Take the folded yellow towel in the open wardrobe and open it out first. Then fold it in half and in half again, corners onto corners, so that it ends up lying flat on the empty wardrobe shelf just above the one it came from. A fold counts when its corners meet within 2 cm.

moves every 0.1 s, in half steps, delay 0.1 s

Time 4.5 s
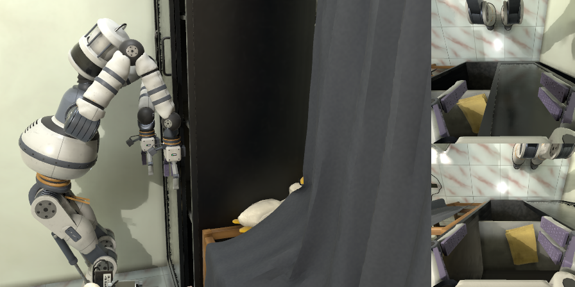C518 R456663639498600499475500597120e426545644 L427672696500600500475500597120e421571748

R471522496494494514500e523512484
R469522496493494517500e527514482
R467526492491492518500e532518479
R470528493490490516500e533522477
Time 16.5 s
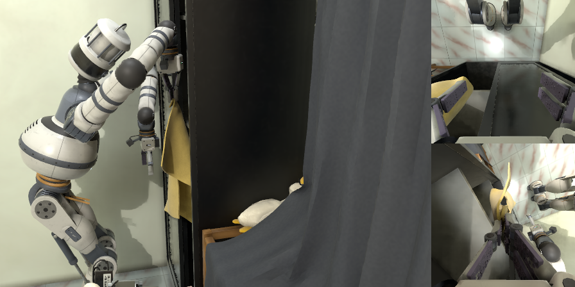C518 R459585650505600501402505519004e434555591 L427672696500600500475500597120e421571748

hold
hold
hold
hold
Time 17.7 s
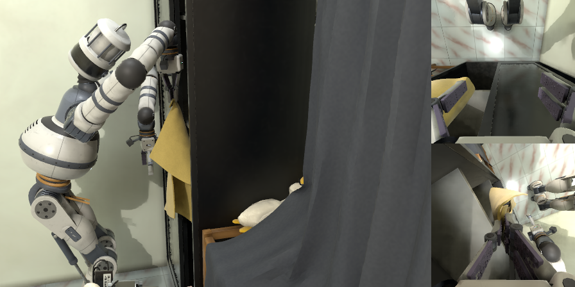C518 R459585650505600501402505519004e434555591 L427672696500600500475500597120e421571748

hold
hold
hold
hold
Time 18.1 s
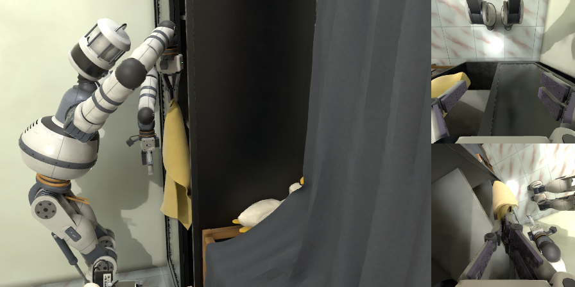C518 R459585650505600501402505519004e434555591 L427672696500600500475500597120e421571748

hold
hold
hold
hold
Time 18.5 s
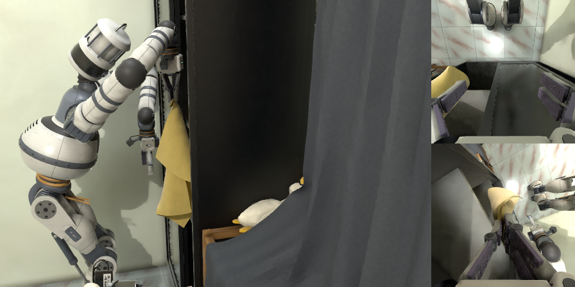C518 R459585650505600501402505519004e434555591 L427672696500600500475500597120e421571748

hold
hold
hold
hold
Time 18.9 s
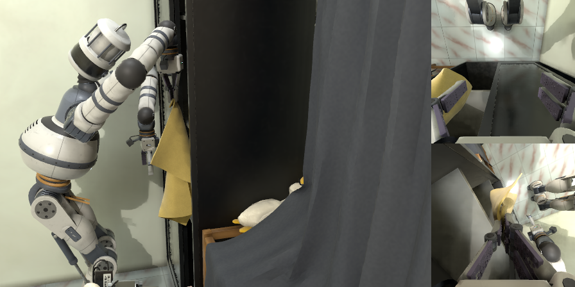C518 R459585650505600501402505519004e434555591 L427672696500600500475500597120e421571748

hold
hold
hold
hold
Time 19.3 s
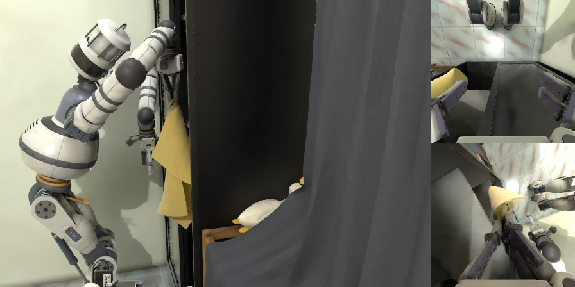C518 R459585650505600501402505519004e434555591 L427672696500600500475500597120e421571748

hold
hold
hold
hold
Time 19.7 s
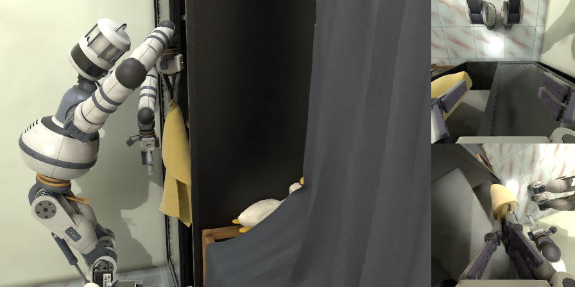C518 R459585650505600501402505519004e434555591 L427672696500600500475500597120e421571748

hold
hold
hold
hold
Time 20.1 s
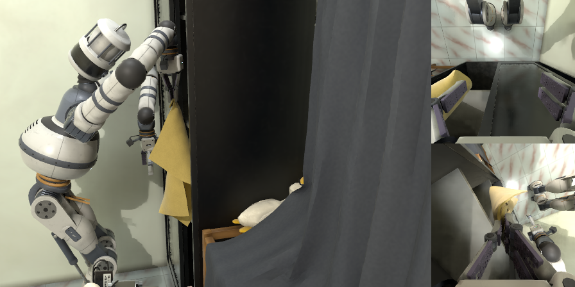C518 R459585650505600501402505519004e434555591 L427672696500600500475500597120e421571748

hold
hold
hold
hold
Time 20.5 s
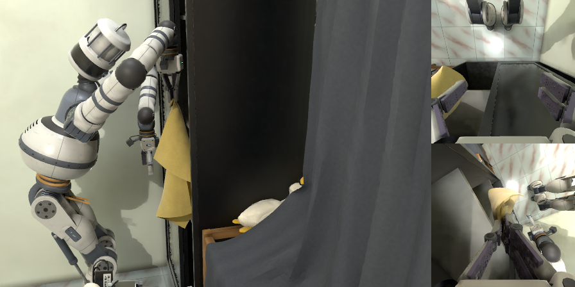C518 R459585650505600501402505519004e434555591 L427672696500600500475500597120e421571748

hold
hold
hold
hold
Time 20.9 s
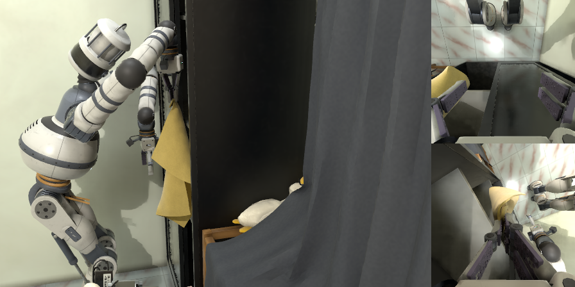C518 R459585650505600501402505519004e434555591 L427672696500600500475500597120e421571748

hold
hold
hold
hold
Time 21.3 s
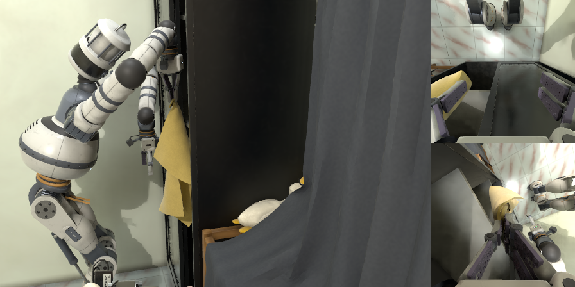C518 R459585650505600501402505519004e434555591 L427672696500600500475500597120e421571748

hold
hold
hold
hold
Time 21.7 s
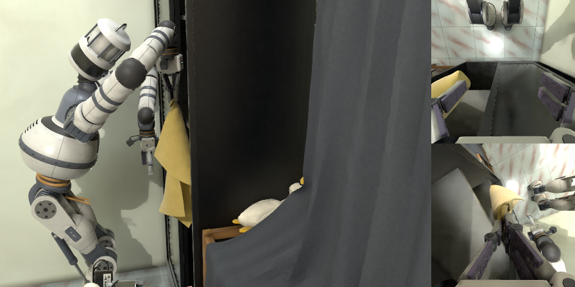C518 R459585650505600501402505519004e434555591 L427672696500600500475500597120e421571748

hold
hold
hold
hold
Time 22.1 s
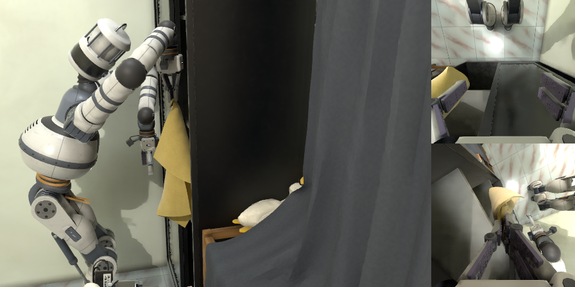C518 R459585650505600501402505519004e434555591 L427672696500600500475500597120e421571748

hold
hold
hold
hold
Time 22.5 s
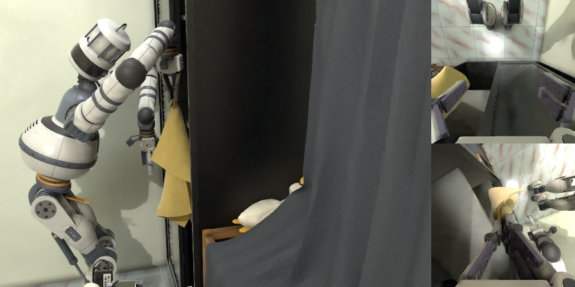C518 R459585650505600501402505519004e434555591 L427672696500600500475500597120e421571748

hold
hold
hold
hold
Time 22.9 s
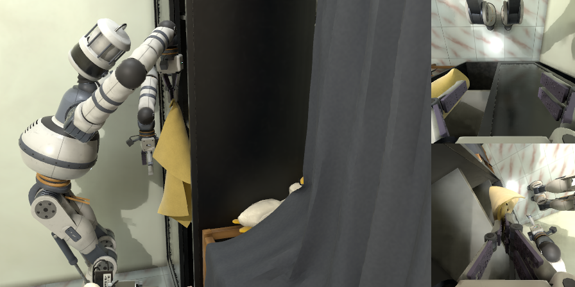C518 R459585650505600501402505519004e434555591 L427672696500600500475500597120e421571748

hold
hold
hold
hold
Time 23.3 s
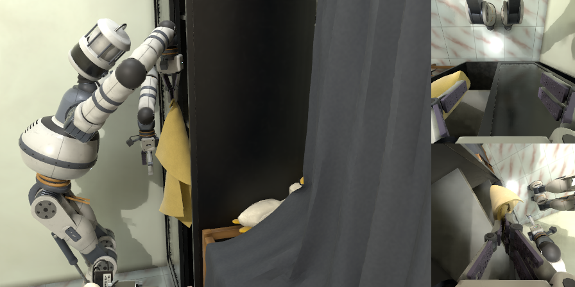C518 R459585650505600501402505519004e434555591 L427672696500600500475500597120e421571748

hold
hold
hold
hold
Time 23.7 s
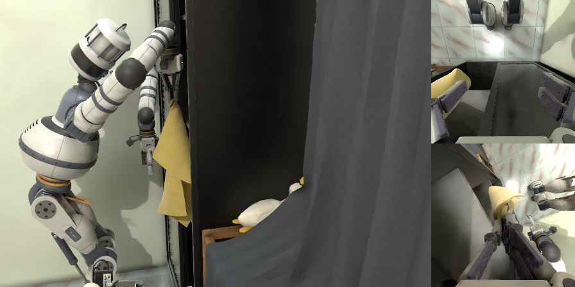C518 R459585650505600501402505519004e434555591 L427672696500600500475500597120e421571748

hold
hold
hold
hold
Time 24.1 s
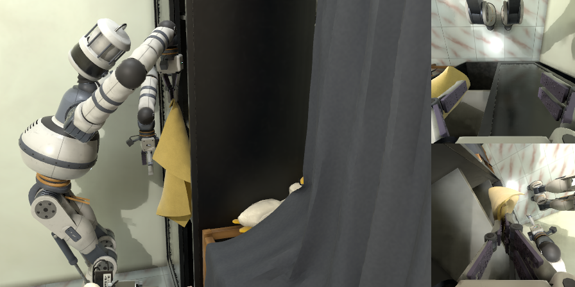C518 R459585650505600501402505519004e434555591 L427672696500600500475500597120e421571748

hold
hold
hold
hold
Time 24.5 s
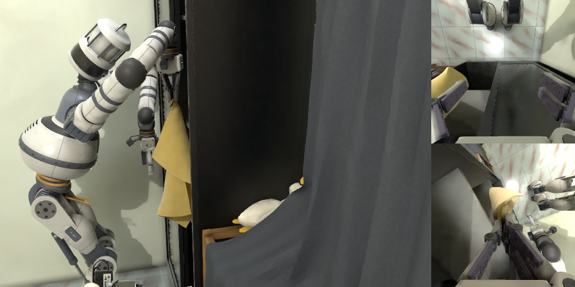C518 R459585650505600501402505519004e434555591 L427672696500600500475500597120e421571748

hold
hold
hold
hold
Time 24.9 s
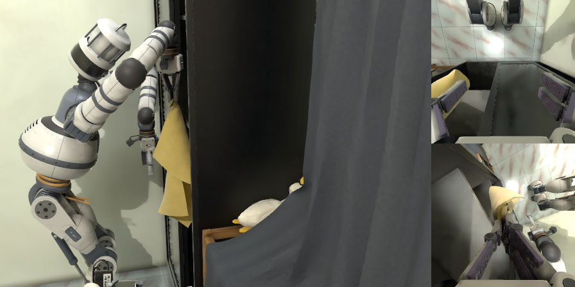C518 R459585650505600501402505519004e434555591 L427672696500600500475500597120e421571748

hold
hold
hold
hold
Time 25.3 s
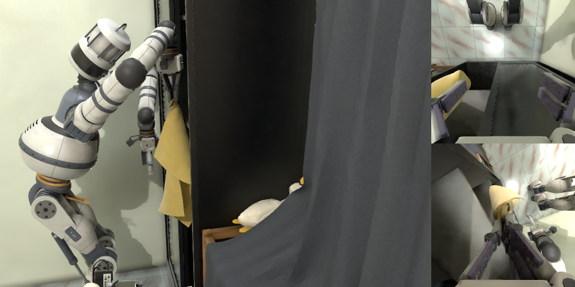C518 R459585650505600501402505519004e434555591 L427672696500600500475500597120e421571748

hold
hold
hold
hold
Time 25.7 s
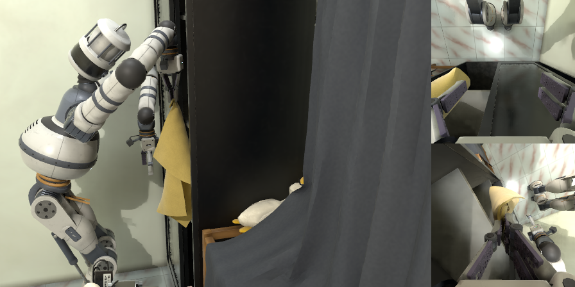C518 R459585650505600501402505519004e434555591 L427672696500600500475500597120e421571748

hold
hold
hold
hold
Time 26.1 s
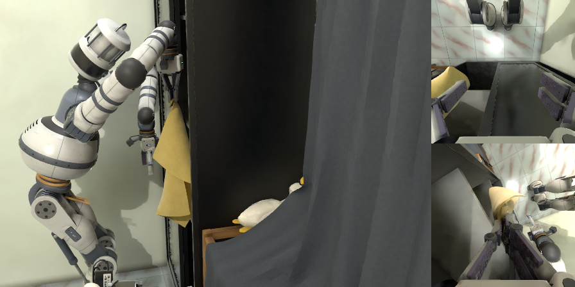C518 R459585650505600501402505519004e434555591 L427672696500600500475500597120e421571748

hold
hold
hold
hold
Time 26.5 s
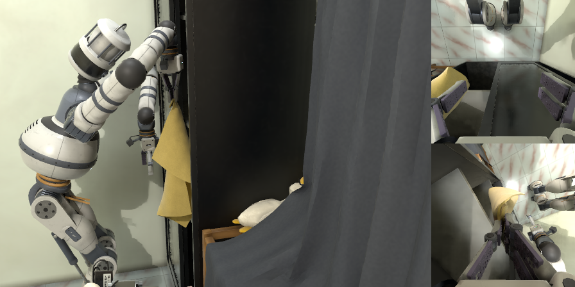C518 R459585650505600501402505519004e434555591 L427672696500600500475500597120e421571748

hold
hold
hold
hold
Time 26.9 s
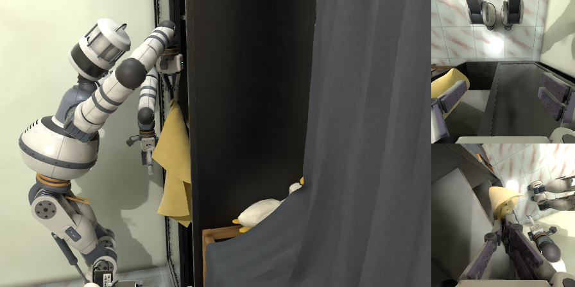C518 R459585650505600501402505519004e434555591 L427672696500600500475500597120e421571748

hold
hold
hold
hold
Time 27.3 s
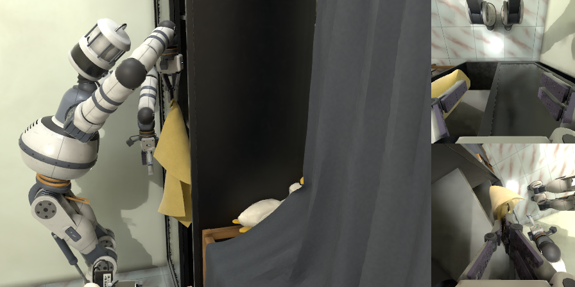C518 R459585650505600501402505519004e434555591 L427672696500600500475500597120e421571748

hold
hold
hold
hold
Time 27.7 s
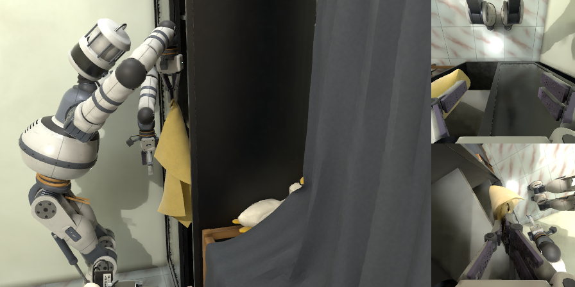C518 R459585650505600501402505519004e434555591 L427672696500600500475500597120e421571748

hold
hold
hold
hold
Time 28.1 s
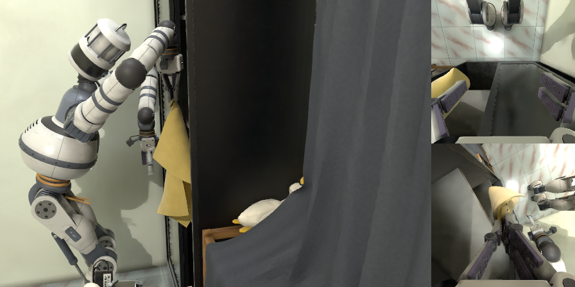C518 R459585650505600501402505519004e434555591 L427672696500600500475500597120e421571748

hold
hold
hold
hold
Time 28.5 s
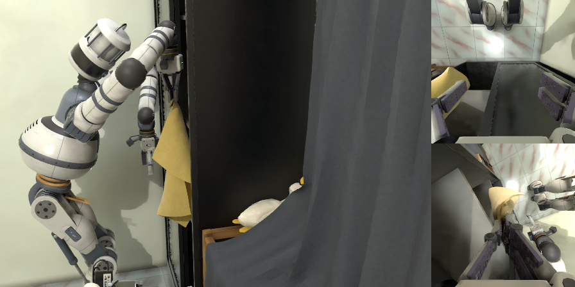C518 R459585650505600501402505519004e434555591 L427672696500600500475500597120e421571748

hold
hold
hold
hold
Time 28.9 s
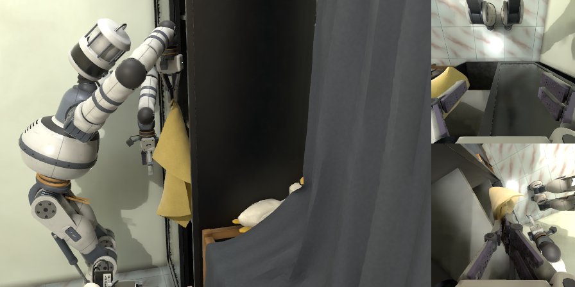C518 R459585650505600501402505519004e434555591 L427672696500600500475500597120e421571748

hold
hold
hold
hold
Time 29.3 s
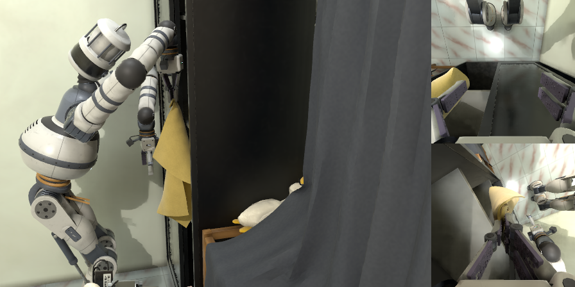C518 R459585650505600501402505519004e434555591 L427672696500600500475500597120e421571748

hold
hold
hold
hold
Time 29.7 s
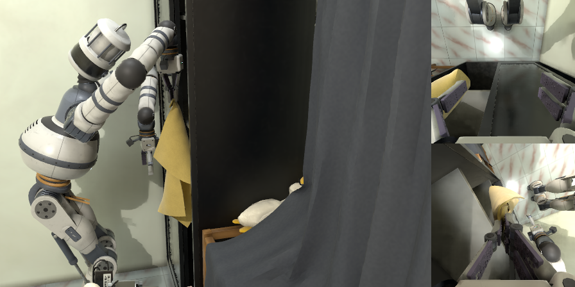C518 R459585650505600501402505519004e434555591 L427672696500600500475500597120e421571748

hold
hold
hold
hold
hold
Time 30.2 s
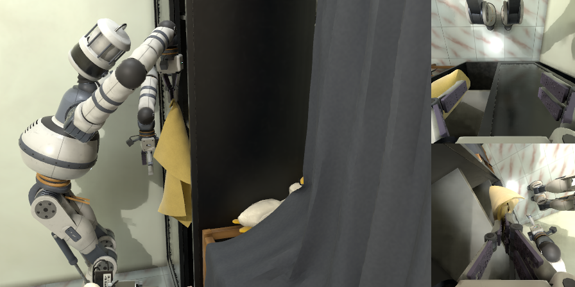C518 R459585650505600501402505519004e434555591 L427672696500600500475500597120e421571748

hold
hold
hold
R500498500500484500500
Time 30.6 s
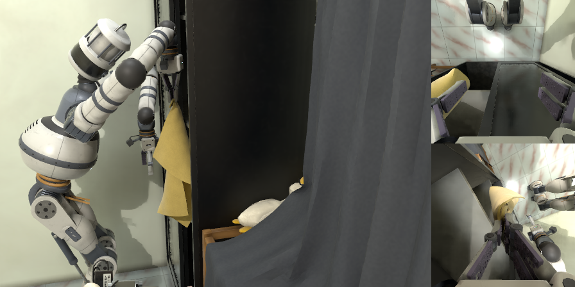C518 R459585650505600501402505519004e434555591 L427672696500600500475500597120e421571748

R498498501497468499500
R498498501497462499500
R497498499495462498500e511508504
R497498499495462498500
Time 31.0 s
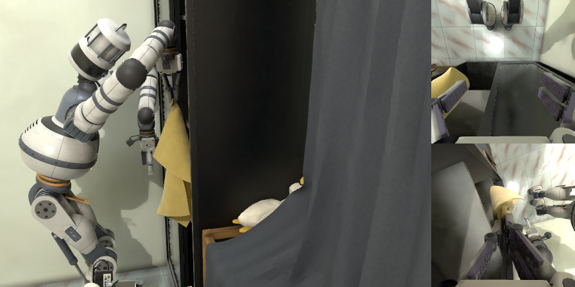C518 R459585650506600501400506502004e435555591 L427672696500600500475500597120e421571748

R497498499496460497500
R497498499497460499500
R497496499497462499500
R497496499496462500500
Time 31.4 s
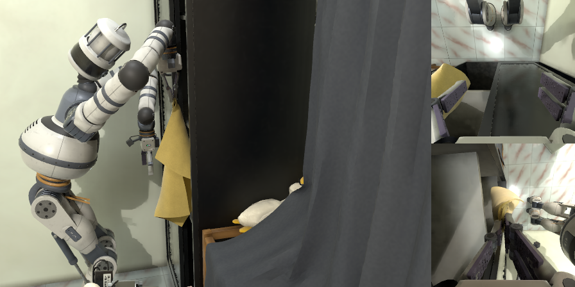C518 R458585650507600500403507476004e436557592 L427672696500600500475500597120e421571748

R498498501495462498500
R498498501496460497500
R498498501496460497500
R497498499497462499500
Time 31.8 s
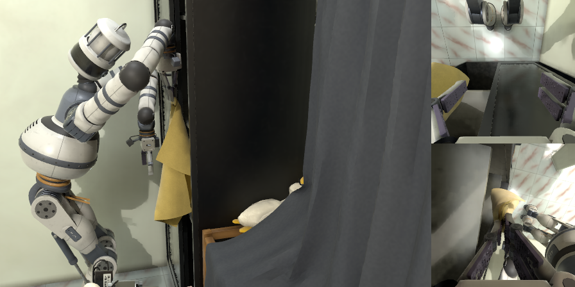C518 R458584650508600499413506451004e437557592 L427672696500600500475500597120e421571748

R497498499497462499500e507510501
R497496499497462499500
R497498499496462497500
R497496499496462497500
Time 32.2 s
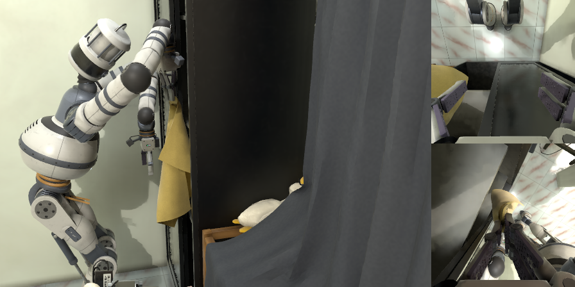C518 R457584650509600500429506430004e438559592 L427672696500600500475500597120e421571748

R497498499496462497500
R497498499497462499500
R497498499496462500500
R497498499496460500500
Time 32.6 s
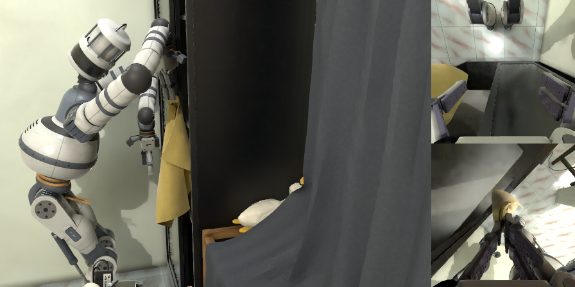C518 R457583650511599500450505414004e438559592 L427672696500600500475500597120e421571748

R498496501496460497500
R498498501496462497500
R497498499496462497500
R497498499497462499500e496496497
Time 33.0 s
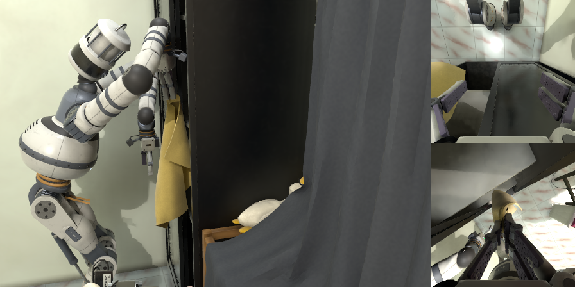C518 R457583650512599500475503403003e439560592 L427672696500600500475500597120e421571748

R497496499497462499500
R497496499497462499500
R498498501496460497500
R498498501496460497500
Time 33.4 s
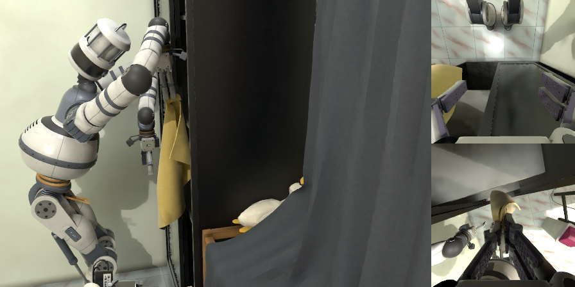C518 R456582650512599501500501400003e438560591 L427672696500600500475500597120e421571748

R497498499497462499500e496498497
R497498499497462499500
R497496499496462497500
R497496499496462497500
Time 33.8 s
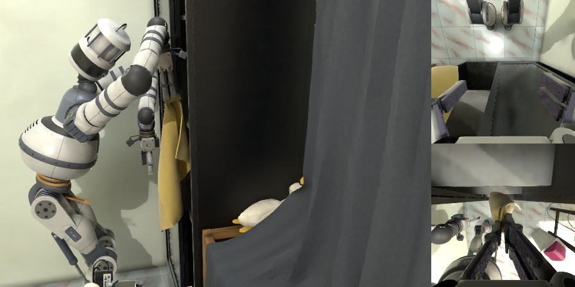C518 R456582649513599503527499404003e438560591 L427672696500600500475500597120e421571748

R497498499496464500500
R500498500497476499500
R500500500
R500500500500498500500
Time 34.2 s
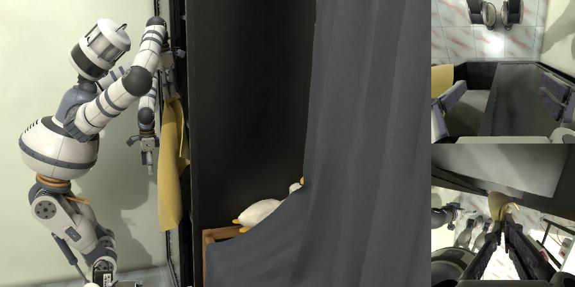C518 R455581649513599503548496412003e439561591 L427672696500600500475500597120e421571748

hold
hold
hold
hold
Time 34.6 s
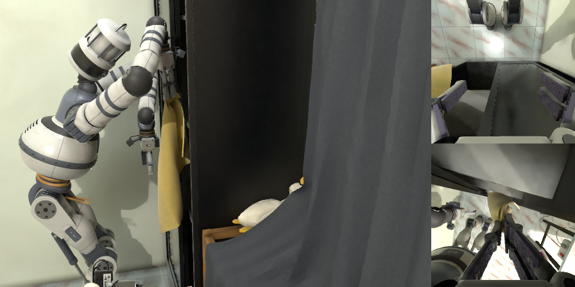C518 R455581649513599503549496413003e439561591 L427672696500600500475500597120e421571748

hold
hold
R500500500500498500500
hold
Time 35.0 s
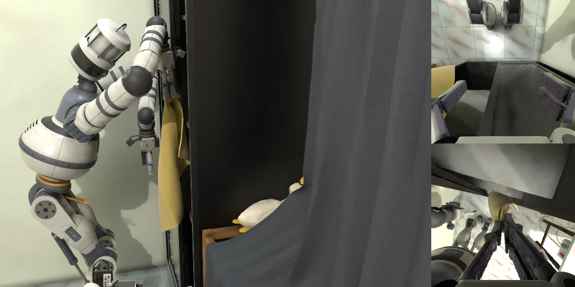C518 R455581649513599503549496413003e439561591 L427672696500600500475500597120e421571748

hold
hold
hold
hold
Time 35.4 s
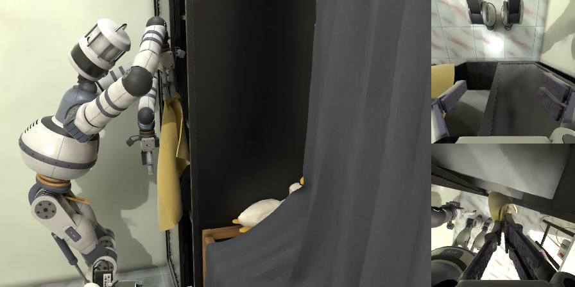C518 R455582649513599503549496413003e439561591 L427672696500600500475500597120e421571748

hold
hold
hold
hold
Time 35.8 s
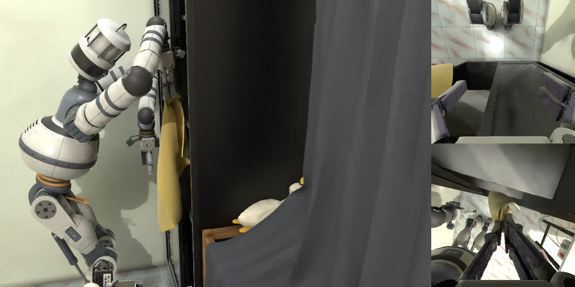C518 R455582649513599503549496413003e439561591 L427672696500600500475500597120e421571748

hold
hold
hold
hold
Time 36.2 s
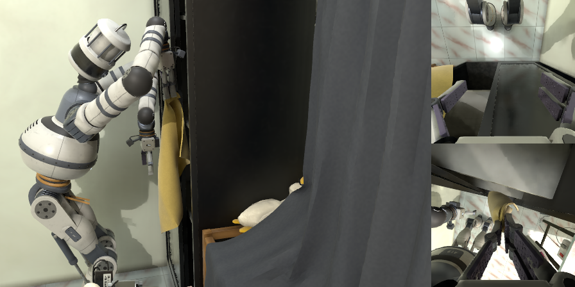C518 R455582649513599503549496413003e439561591 L427672696500600500475500597120e421571748

hold
hold
hold
hold
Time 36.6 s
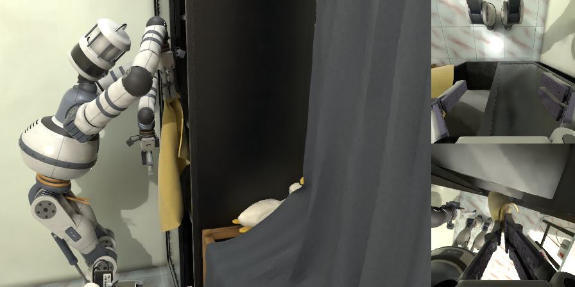C518 R455582649513599503549496413003e439561591 L427672696500600500475500597120e421571748

hold
hold
hold
hold
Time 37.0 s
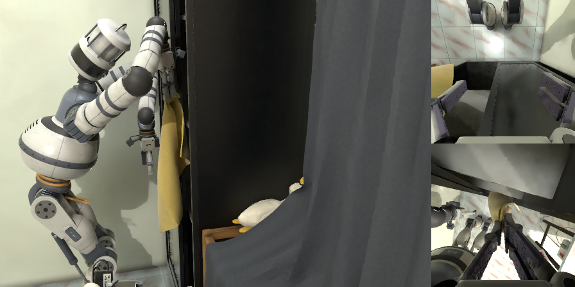C518 R455582649513599503549496413003e439561591 L427672696500600500475500597120e421571748

hold
hold
hold
hold
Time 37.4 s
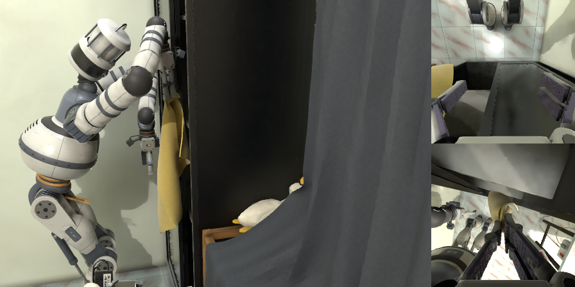C518 R455582649513599503549496413003e439561591 L427672696500600500475500597120e421571748

hold
hold
hold
hold
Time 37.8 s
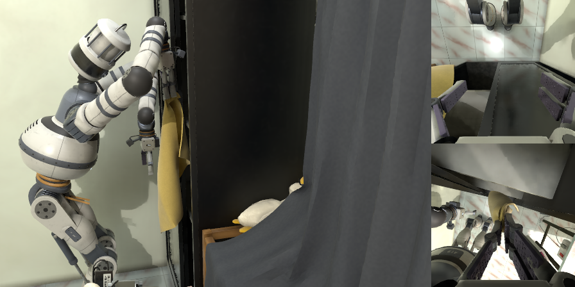C518 R455582649513599503549496413003e439561591 L427672696500600500475500597120e421571748

hold
hold
hold
hold
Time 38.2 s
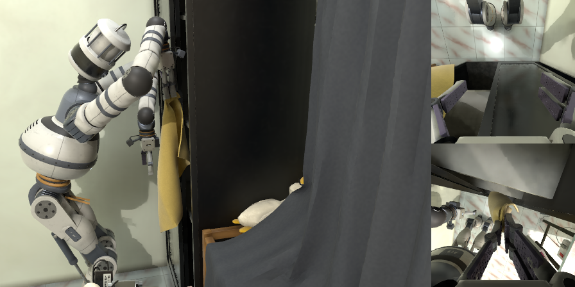C518 R455582649513599503549496413003e439561591 L427672696500600500475500597120e421571748

hold
hold
hold
hold
